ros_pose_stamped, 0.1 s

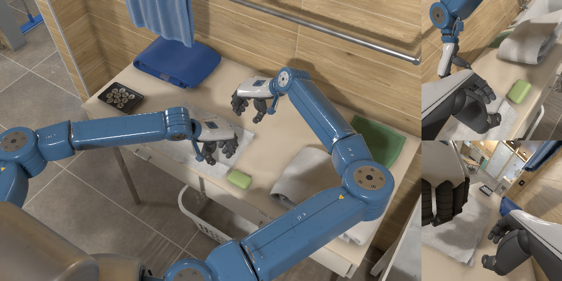R 759 -534 946, 8 8 -99, 71 70 11, 45, tips 21 33 176, 30 100 178, 6 99 178, -18 100 172, -39 103 155. L 599 -400 939, 2 1 -100, -40 92 0, 38, tips 21 -37 176, 30 -96 178, 6 -96 178, -18 -97 172, -39 -100 155. Camera -199 -312 2051, 62 -5 -79, -16 -98 -7
right_pose: {position: {x: 0.7592, y: -0.5343, z: 0.9460}, orientation: {x: 0.386, y: 0.921, z: 0.052, w: 0.022}}
right_gripper: {position: 0.0452}
right_thumb: {thumb_x: 0.0214, thumb_y: 0.0333, thumb_z: 0.1764}
right_index: {index_x: 0.0299, index_y: 0.1001, index_z: 0.1776}
right_middle: {middle_x: 0.0057, middle_y: 0.0995, middle_z: 0.1780}
right_ring: {ring_x: -0.0182, ring_y: 0.1004, ring_z: 0.1724}
right_little: {little_x: -0.0390, little_y: 0.1030, little_z: 0.1550}
left_pose: {position: {x: 0.5988, y: -0.4003, z: 0.9392}, orientation: {x: -0.204, y: 0.979, z: 0.002, w: 0.013}}
left_gripper: {position: 0.0380}
left_thumb: {thumb_x: 0.0214, thumb_y: -0.0370, thumb_z: 0.1763}
left_index: {index_x: 0.0295, index_y: -0.0962, index_z: 0.1782}
left_middle: {middle_x: 0.0056, middle_y: -0.0963, middle_z: 0.1777}
left_ring: {ring_x: -0.0180, ring_y: -0.0971, ring_z: 0.1725}
left_little: {little_x: -0.0386, little_y: -0.0999, little_z: 0.1547}

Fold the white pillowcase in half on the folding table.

right_pose: {position: {x: 0.7634, y: -0.5382, z: 0.9482}, orientation: {x: 0.386, y: 0.921, z: 0.048, w: 0.023}}
right_gripper: {position: 0.0454}
right_thumb: {thumb_x: 0.0213, thumb_y: 0.0333, thumb_z: 0.1764}
right_index: {index_x: 0.0293, index_y: 0.1006, index_z: 0.1776}
right_middle: {middle_x: 0.0058, middle_y: 0.0999, middle_z: 0.1783}
right_little: {little_x: -0.0389, little_y: 0.1031, little_z: 0.1550}
left_pose: {position: {x: 0.5973, y: -0.4059, z: 0.9378}, orientation: {x: -0.276, y: 0.961, z: 0.001, w: 0.009}}
left_gripper: {position: 0.0376}
left_thumb: {thumb_x: 0.0215, thumb_y: -0.0369, thumb_z: 0.1763}
left_index: {index_x: 0.0296, index_y: -0.0962, index_z: 0.1782}
left_middle: {middle_x: 0.0056, middle_y: -0.0957, middle_z: 0.1777}
left_ring: {ring_x: -0.0180, ring_y: -0.0975, ring_z: 0.1724}
left_little: {little_x: -0.0386, little_y: -0.1001, little_z: 0.1548}
